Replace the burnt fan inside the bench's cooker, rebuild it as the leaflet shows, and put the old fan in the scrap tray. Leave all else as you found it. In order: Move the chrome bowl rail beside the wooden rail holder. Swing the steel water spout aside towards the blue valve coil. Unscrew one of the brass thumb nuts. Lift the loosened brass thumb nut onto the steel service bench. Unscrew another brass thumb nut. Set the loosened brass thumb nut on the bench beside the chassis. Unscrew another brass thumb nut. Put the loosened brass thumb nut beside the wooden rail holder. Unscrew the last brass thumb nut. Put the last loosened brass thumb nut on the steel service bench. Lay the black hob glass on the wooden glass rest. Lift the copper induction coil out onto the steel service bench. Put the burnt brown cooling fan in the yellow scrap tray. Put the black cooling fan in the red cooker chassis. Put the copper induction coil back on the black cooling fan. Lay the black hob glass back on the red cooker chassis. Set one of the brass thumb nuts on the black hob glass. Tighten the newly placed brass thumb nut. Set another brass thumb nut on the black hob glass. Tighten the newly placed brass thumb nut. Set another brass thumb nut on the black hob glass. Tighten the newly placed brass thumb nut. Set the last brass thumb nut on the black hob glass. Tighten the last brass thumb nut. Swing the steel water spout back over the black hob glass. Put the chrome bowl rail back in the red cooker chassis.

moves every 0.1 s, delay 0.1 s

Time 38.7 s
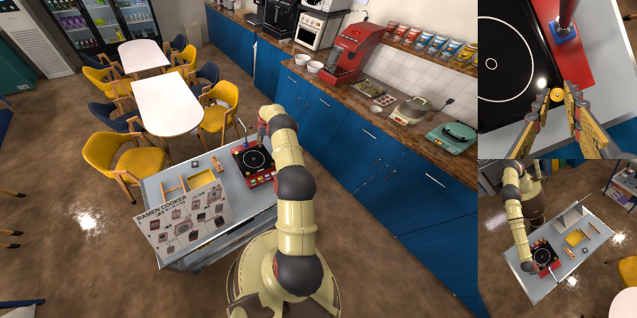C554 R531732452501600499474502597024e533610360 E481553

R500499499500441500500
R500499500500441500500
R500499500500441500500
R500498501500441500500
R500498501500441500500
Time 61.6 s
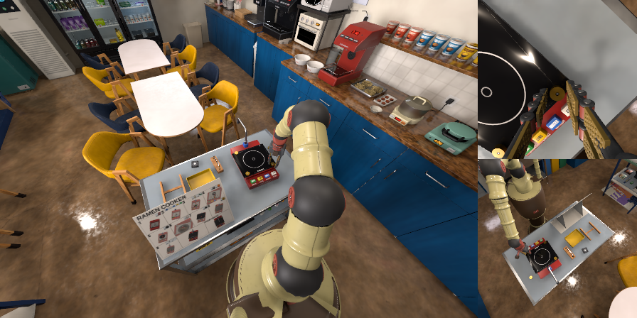C554 R551732411498600500586501449033e543583341 E481553

R499499498500556500500
R499498498500558500500
R499498498500559500500
R499498499500559499500
R500498500500558499500
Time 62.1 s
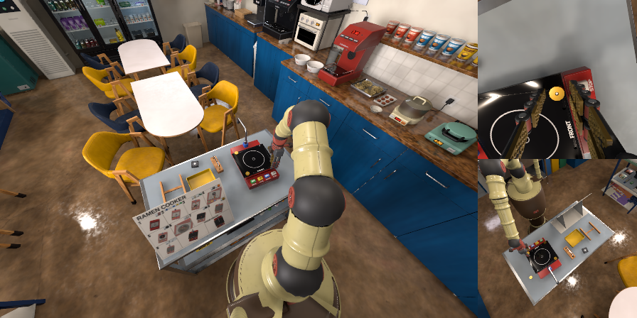C554 R551732410500600501494501400043e543583341 E481553

R500498500500558500500
R500499499500558500500
R499499498500558500500
R499498499500559500500
R499498499500559500500
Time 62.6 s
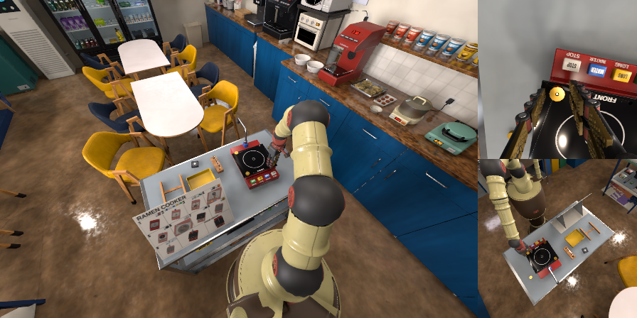C554 R550732409501600501408501460043e543584341 E481553

R499498499500558500500
R499498498500558500500
R500498498500558500500
R500498498500559500500
R499498499500559500500
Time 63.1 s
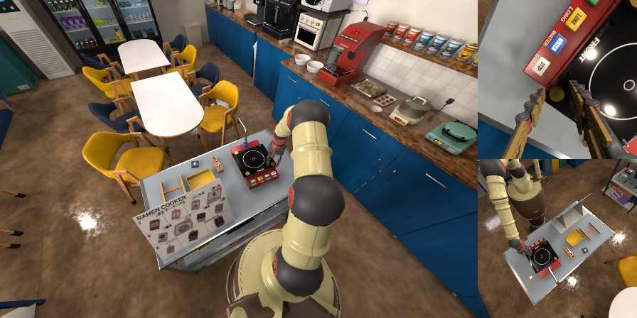C554 R549732410501600499423501564043e543584341 E481553

R499498499500558500500
R499498498500558500500
R500498498500558500500
R499498499500558500500
R499498499500559499500
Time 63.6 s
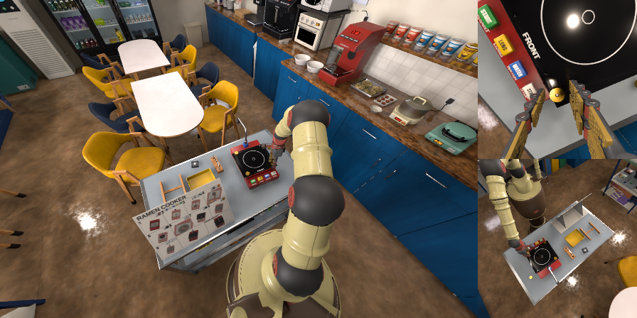C554 R549732411500600498523502597043e543584341 E481553

R499498498500559499500
R499498498500558500472
R499498499501558500500
R500498499501554500500
R499498498500534500500
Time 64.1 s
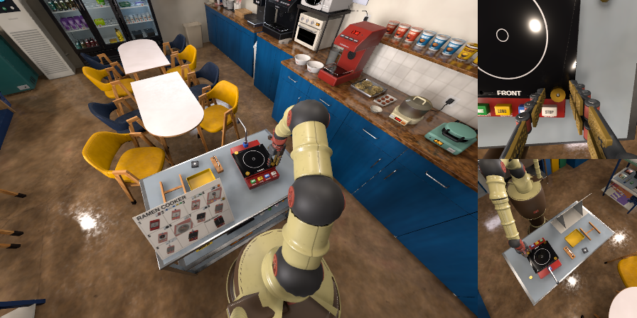C554 R550732411499600499597501525039e543583341 E481553

R499498499500512500500
hold
hold
hold
hold
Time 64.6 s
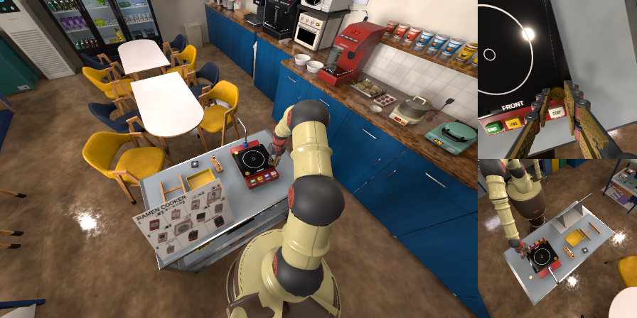C554 R550732411499600499599501515025e543583341 E481553

R499498498500475500500
R499498498500450500500
R499498498500442500500
R499498499500442500500
R499499499500441500500
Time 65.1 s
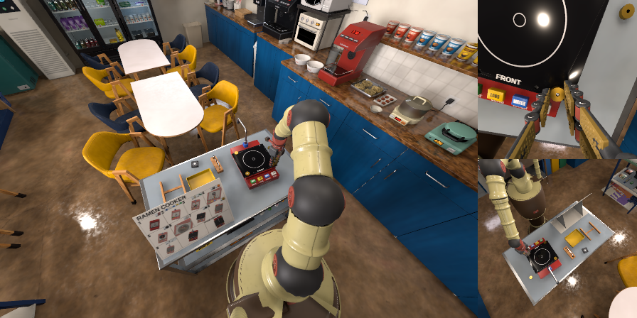C554 R549732411500600498558501581024e543583341 E481553

R500499499500441500500
R500499499500441500500
R500499500500442500500
R499499500500442500500
R499499500500441500500
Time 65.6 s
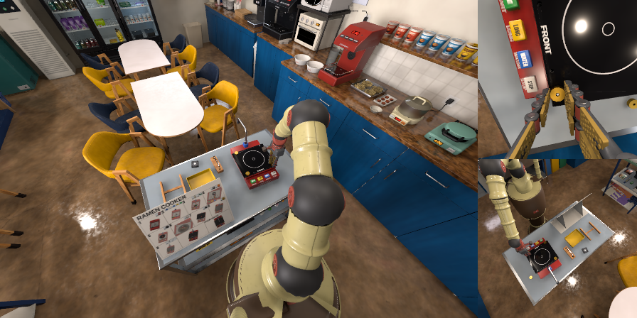C554 R549732410501600499453502588024e543583342 E481553

R499499500500441500500
R499499500500442500500
R499499500500442500500
R499499500500441500500
R499498499500441500500
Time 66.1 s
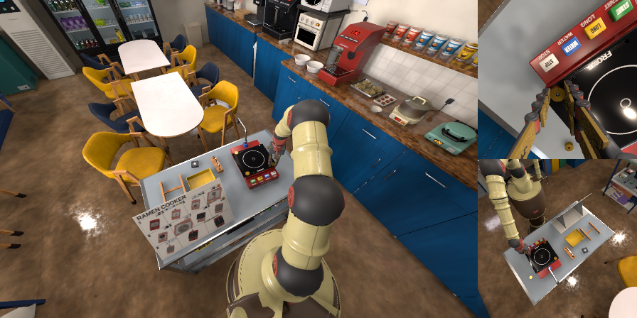C554 R550732410501600500400501497024e543583342 E481553

R498498499500442500500
R498498499500442500500
R498499499500441500500
R498499499500441500500
R498499499500441500500
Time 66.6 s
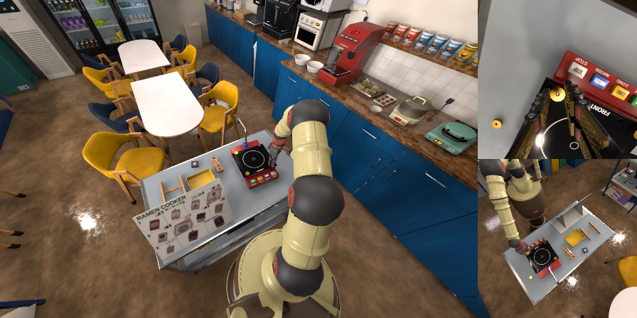C554 R551732410501600501458501409024e543583341 E481553

R498498499500441501500
R498498499500442501500
R498498499500442500500
R499498498500441500500
R499498498500441501500
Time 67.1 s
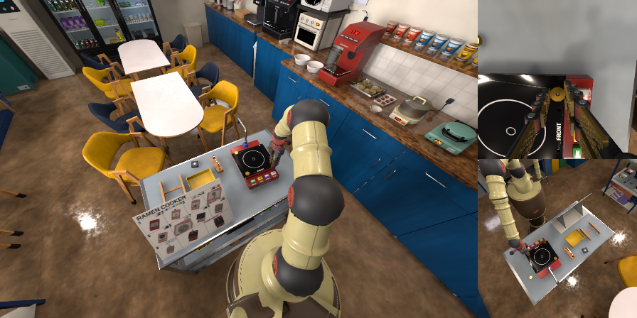C554 R551732411499600501562501422024e543583341 E481553

R499499499500446501514
R499499499500466500509
R499499499501488500500
hold
hold
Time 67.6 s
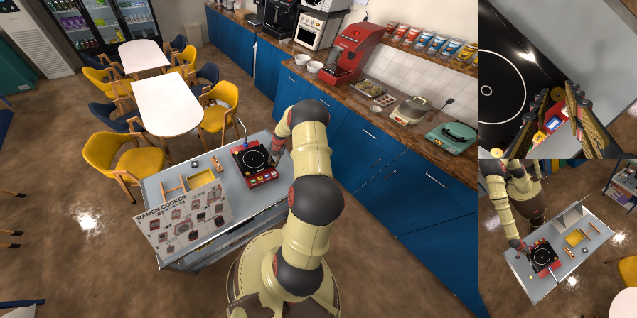C554 R551732411499600500593501464036e543583341 E481553

hold
R500497498500500500500
hold
R499498499500504500510
R499499499500525500500
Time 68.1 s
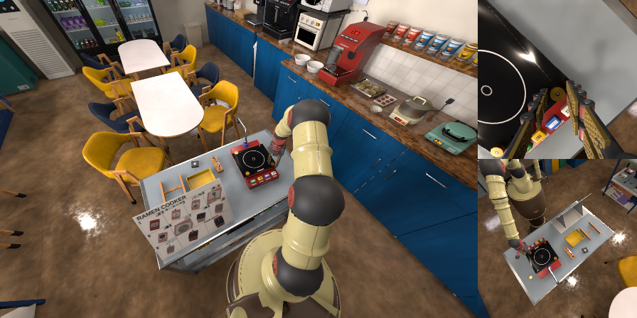C554 R551732411498600500592502461033e543583341 E481553

R500499499500547500500
R500498498500556500500
R500498498500558500500
R499498499500559500500
R499498499500559500500
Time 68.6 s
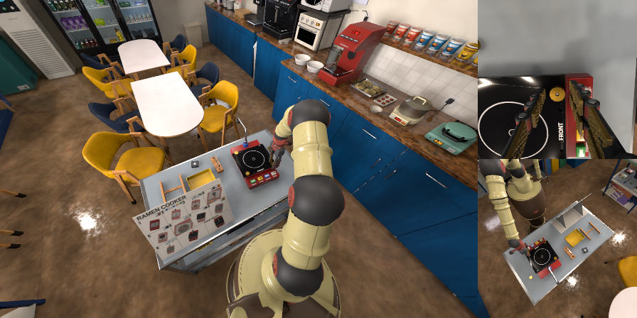C554 R551732410499600501517501401043e543583341 E481553

R499498499500558499500
R499498499500558499500
R499498499500558500500
R500498499500558500500
R500498499500559500500
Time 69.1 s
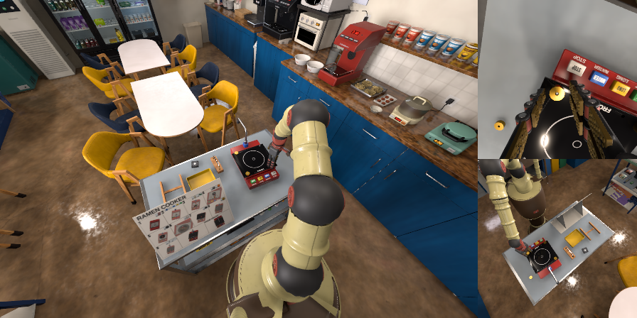C554 R550732410501600501420501441043e543583341 E481553

R500497499500559500500
R500497498500558500500
R500498498500558500500
R499498498500558500500
R499498499500559500500
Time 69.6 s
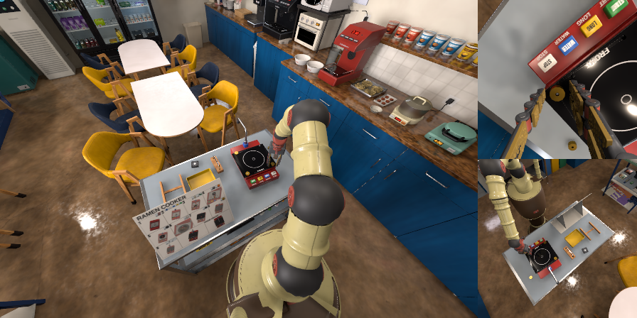C554 R550732410501600499411502546043e543583341 E481553

R499498498500559500500
R499498498500558500500
R499498498500558500500
R499498499500558500500
R499498499500558499500
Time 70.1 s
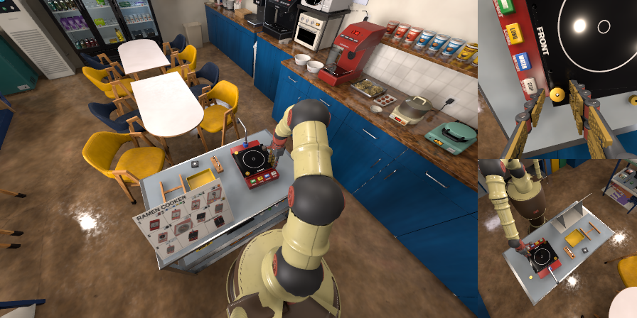C554 R549732411500600498501502600043e543583341 E481553

R499498499500558499500
R499498499501559500500
R500498499501559500472
R500498499500558500500
R500499499500554500500
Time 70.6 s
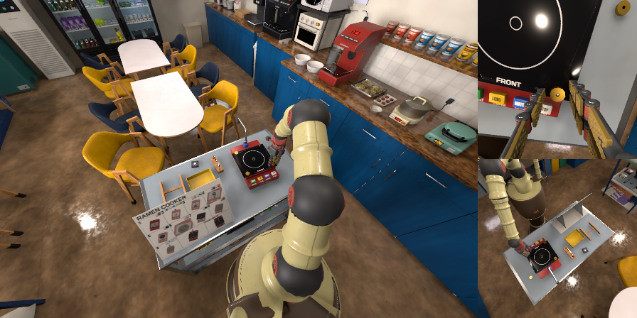C554 R550732411499600499590502544043e543583341 E481553

R500499499500534500500
R499498499500512500500
hold
hold
hold
